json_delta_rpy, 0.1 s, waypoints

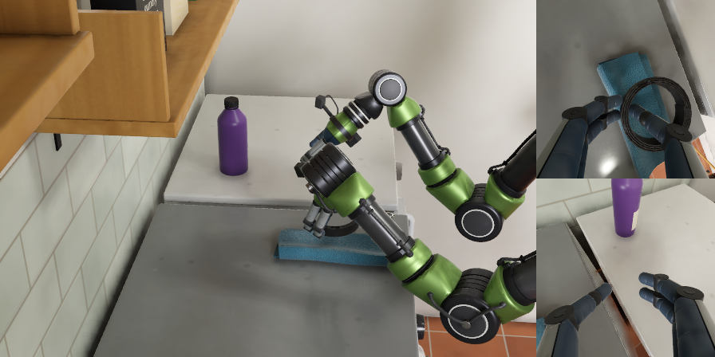R 629 -358 122, 56 -38 -74, -45 -89 11, 36, tips 0 -27 145, 12 26 147, -12 26 147. L 597 -106 92, 22 -31 -92, -47 -86 18, 8, tips 0 13 145, 12 -13 147, -12 -13 146. Camera 546 1277 970, 10 -87 -49, -99 -11 -1

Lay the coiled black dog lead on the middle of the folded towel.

{"right": {"position": {"x": -0.5, "y": 0.6, "z": 0.9}, "rotation": {"roll": 0.1, "pitch": 0.7, "yaw": 0.5}, "thumb": {"thumb_x": 0.0, "thumb_y": -0.3, "thumb_z": 0.0}, "index": {"index_x": 0.0, "index_y": 0.3, "index_z": 0.0}, "middle": {"middle_x": 0.0, "middle_y": 0.4, "middle_z": -0.1}}, "left": {"position": {"x": -5.7, "y": -4.8, "z": -26.9}, "rotation": {"roll": 0.1, "pitch": 0.0, "yaw": -2.0}, "grip": 0.00, "thumb": {"thumb_x": 0.0, "thumb_y": -13.6, "thumb_z": -5.5}, "index": {"index_x": 0.0, "index_y": 12.4, "index_z": -4.9}, "middle": {"middle_x": 0.0, "middle_y": 12.5, "middle_z": -4.9}}}
